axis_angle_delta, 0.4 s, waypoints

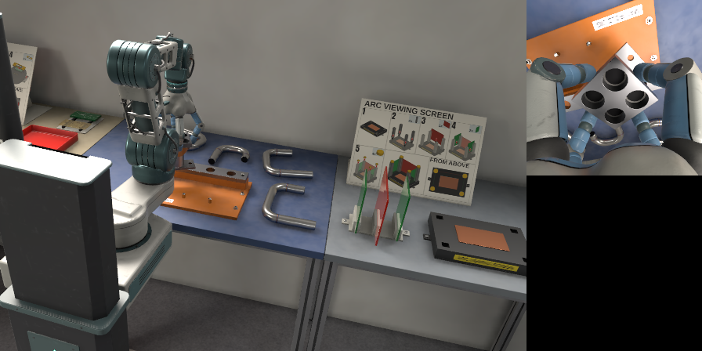R 418 2 1038, 0 0 -100, 85 52 0, 73, tips 0 -44 157, 46 0 157, 0 48 157, -46 0 157. Base. Camera -794 -527 1695, 85 18 -50, 25 -96 9

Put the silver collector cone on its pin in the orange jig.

position: -4.4 -7.1 -2.2; rotation: -0.01 -0.01 -1.00 18.7; gripper: 5.8; thumb: 0.0 2.7 -0.9; index: -4.1 0.0 -1.8; middle: 0.0 -4.1 -1.7; ring: 4.0 0.0 -1.7
base: 0.0 0.0 0.0
